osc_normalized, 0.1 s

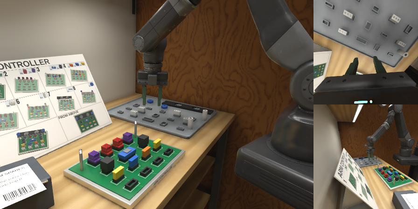R 548 119 103, 0 0 -100, -64 -77 0, 46. Base. Camera -105 638 375, 73 -61 -32, -63 -78 4

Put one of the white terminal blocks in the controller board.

[0.111, -0.046, -0.012, 0.004, -0.005, -0.114, 0.17, 0.000, 0.000, 0.000]
